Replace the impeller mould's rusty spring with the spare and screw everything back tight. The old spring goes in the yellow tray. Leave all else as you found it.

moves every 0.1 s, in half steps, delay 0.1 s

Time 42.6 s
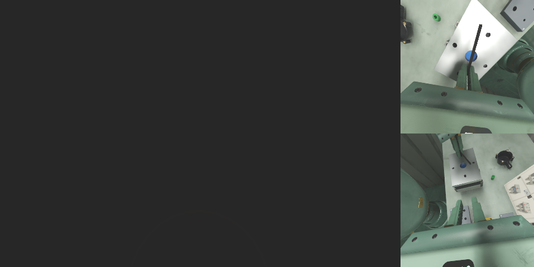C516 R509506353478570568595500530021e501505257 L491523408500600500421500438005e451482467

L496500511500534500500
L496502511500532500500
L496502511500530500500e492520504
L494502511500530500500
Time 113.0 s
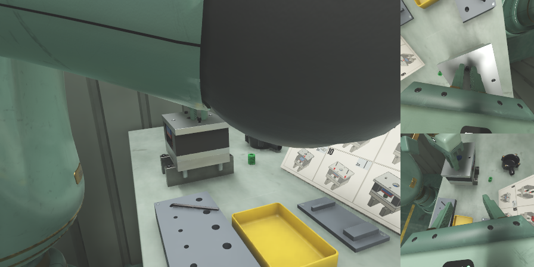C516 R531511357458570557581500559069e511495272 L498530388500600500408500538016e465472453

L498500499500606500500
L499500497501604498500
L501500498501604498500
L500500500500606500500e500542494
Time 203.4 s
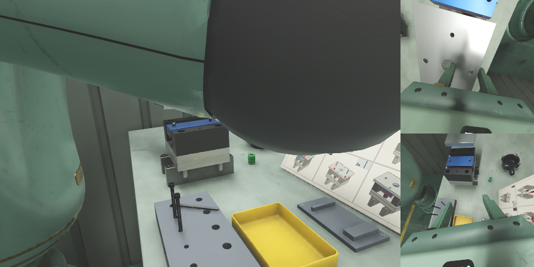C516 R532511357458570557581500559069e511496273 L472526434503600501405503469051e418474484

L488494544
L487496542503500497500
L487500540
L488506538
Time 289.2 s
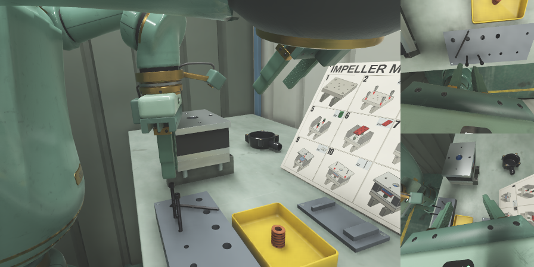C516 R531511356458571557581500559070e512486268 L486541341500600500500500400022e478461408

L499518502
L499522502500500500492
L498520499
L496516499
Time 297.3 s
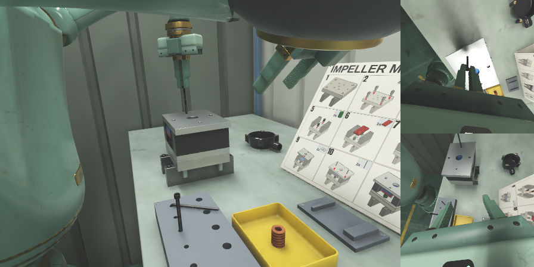C516 R531511356458571557581500559070e512486268 L488515418500600500593500463009e438440467

L500512500
L500516500
L498520499
L496524499
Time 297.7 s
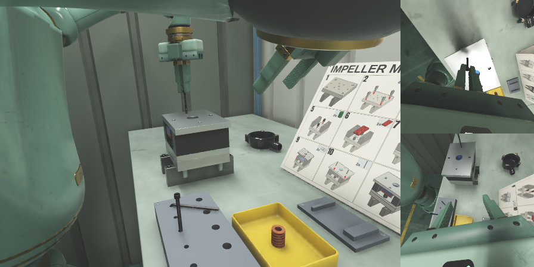C516 R531511356458571557581500559070e512486268 L488518418500600500593500463009e439442467

L498524499
L500526500
L500524500
L500514500
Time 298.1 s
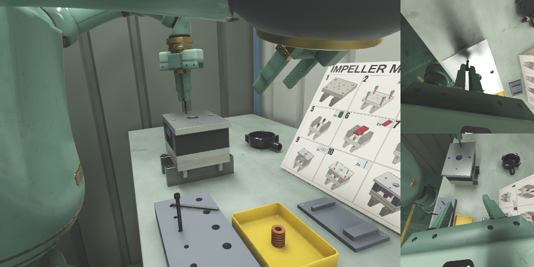C516 R531511356458571557581500559070e512486268 L488524418500600500593500463009e440445468

hold
L498498499
hold
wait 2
L500502500
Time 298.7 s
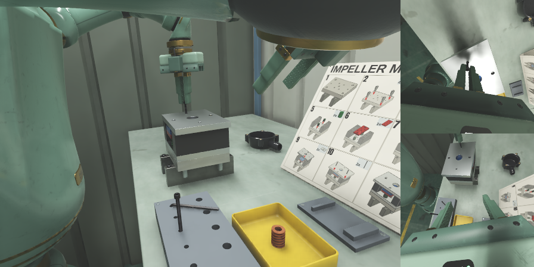C516 R531511356458571557581501559070e512486268 L488525418500600500593500463009e441446468

L499506502
L499510502
L500510500
L501510498
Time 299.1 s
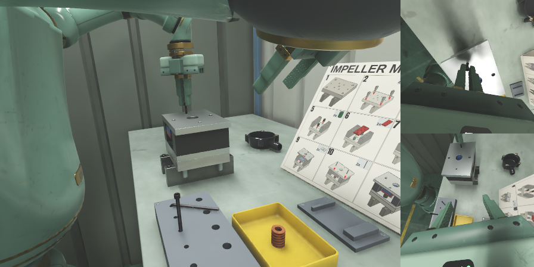C516 R531511356458571557581501559070e512486268 L488526418500600500593500463009e441446468

L501510498
L498510499
L498508499
L498506499
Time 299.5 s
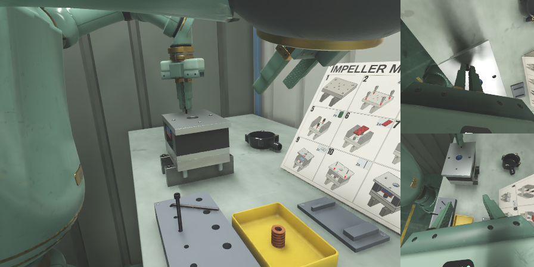C516 R531511356458571557581501559070e512486268 L488529418500600500593500463009e442448468

L498506499
L498506499
L500506500
L500504500
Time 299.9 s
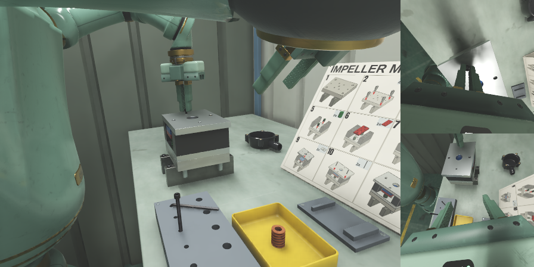C516 R531511356458571557581501559070e512486268 L488530418500600500593500463009e443448468

hold
hold
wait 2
L501500498501522498500
L501500498501548498500
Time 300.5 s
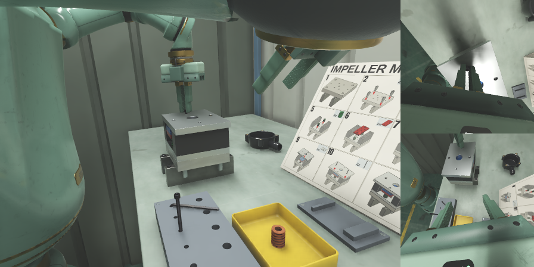C516 R531511356458571557581500559070e512486269 L488531418500600500592500461009e443449468

L500500500500572500500
L500500500500592500500
L500500500500602500500
L500500500500604500500
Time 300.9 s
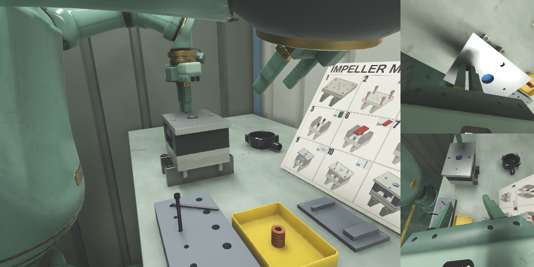C516 R531511356458571557581500559070e512486268 L488531418500600500555500416009e443453470

L500500500500604500500
L501500498500604500500
L501500498500604500500
L501500498498602499500
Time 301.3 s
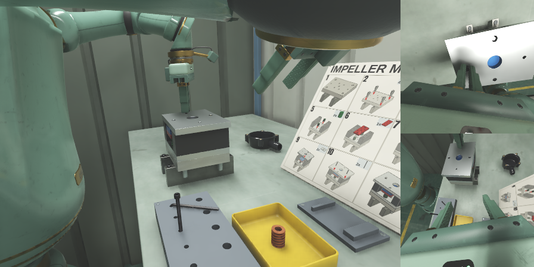C516 R531511356458571557581500559070e512486268 L488531418500600500480500402009e442459472

L501500498498604499500
L501500498500604500500
L501500498500604500500
L501500496498602499500
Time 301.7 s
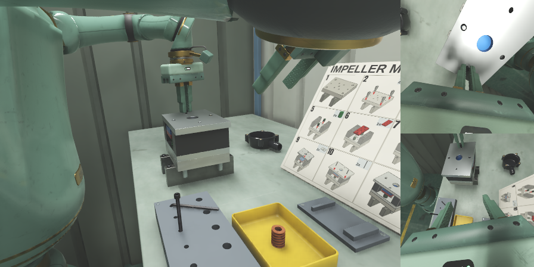C516 R531511356458571557581501559070e512486269 L488531418499600500412500453009e442466473

L501500496498602499500
L501500496499604497500
L499500496499604497500
L499500497500604500500
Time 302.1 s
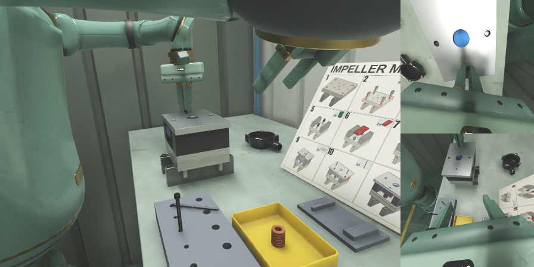C516 R531511356458571557581501559070e512486269 L488531418500600500402500519009e442470474

L499500496500604500500
L499500496498604499500
L499500496498604499500
L499500497500604500500
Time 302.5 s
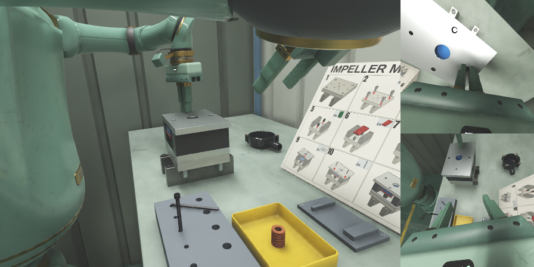C516 R531511356458571557581501559070e512486268 L488531418500600500452500588009e442477474

L499500497500604500500
L499500497500604500500
L498500499498602499500
L498500499498602499500
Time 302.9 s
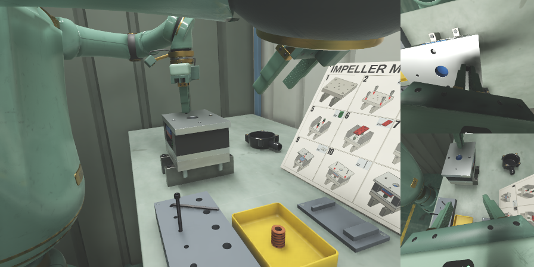C516 R531511356458571557581501559070e512486268 L488531418500600500528500596009e442482474

L498500499500604500500
L498500499500604500500
L498500499500602500500
L498500499500598500500
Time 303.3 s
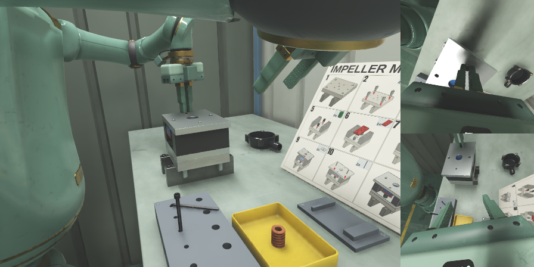C516 R532511356458571557581501559070e512486268 L488531418500600500583500556009e442486473

L498500499500580500500
L498500499500558500500
L498500499500530500500
hold
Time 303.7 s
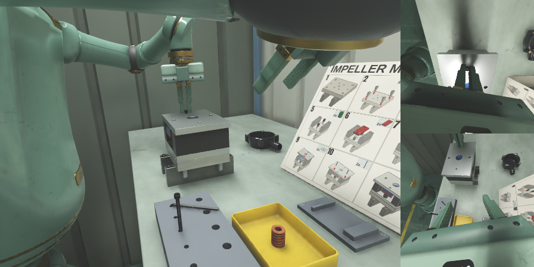C516 R531511356458571557581501559070e512486268 L488531418500600500600500505009e442491472

hold
L500500500500500500515
L500500500500500500507
hold
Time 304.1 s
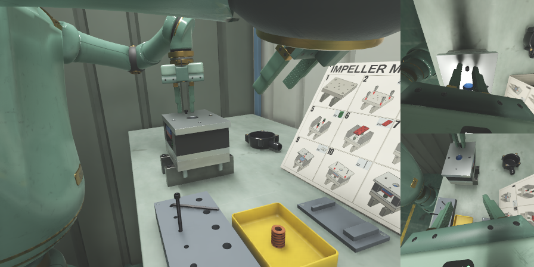C516 R531511356458571557581501559070e512486269 L488531418500600500600500504024e442491472

L498498499
hold
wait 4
L500500500500498500500
L500500500500478500500
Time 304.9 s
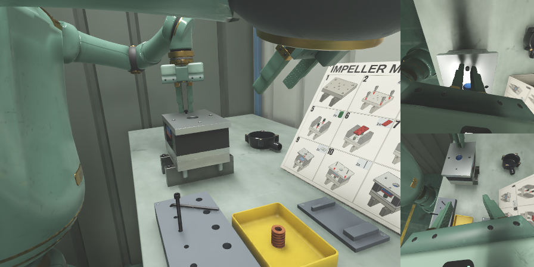C516 R531511356458571557581501559070e512486268 L488531418500600500600500504016e442491472

L498500499500454500500
L498498499500428500500
L498498499500408500500e499480504
L500500500500400500500
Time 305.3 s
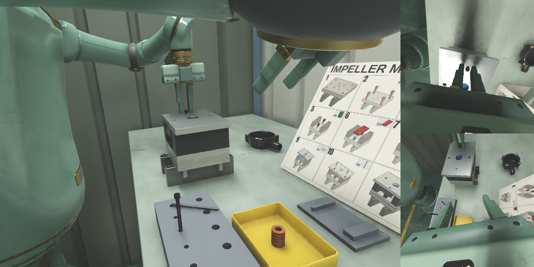C516 R531511356458571557581501559070e512486268 L488531418500600500593500537016e442488473

L500500500500398500500
L500498500500396500500
L498498499500396500500
L498498499500398500500
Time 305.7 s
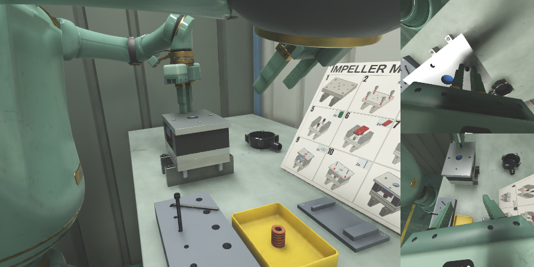C516 R531511356458571557581501559070e512486269 L488531418500600500541500591016e442483473

L498498499500398500500
L500498500500398500500
L500500500500398500500
L498500499500398500500
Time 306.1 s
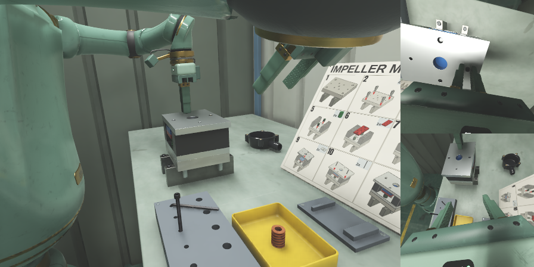C516 R531511356458571557581501559070e512486269 L488531418500600500464500593016e442477474

L498498499500396500500
L498498499500396500500
L498498499500398500500
L500498500500398500500
